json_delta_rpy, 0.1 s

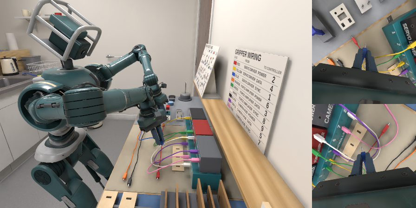R 447 -134 98, 31 -6 -95, -69 -70 -18, 11. L 447 138 99, 30 12 -95, 69 -72 12, 11. Base. Camera 492 -765 506, -9 93 -36, 100 9 -1

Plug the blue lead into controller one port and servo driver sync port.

{"right": {"position": {"x": 7.1, "y": 14.0, "z": 4.2}, "rotation": {"roll": 0.6, "pitch": -0.9, "yaw": 3.8}, "grip": 0.00}, "left": {"position": {"x": 6.8, "y": 0.6, "z": 4.0}, "rotation": {"roll": -0.4, "pitch": -0.6, "yaw": -4.0}, "grip": 0.00}}
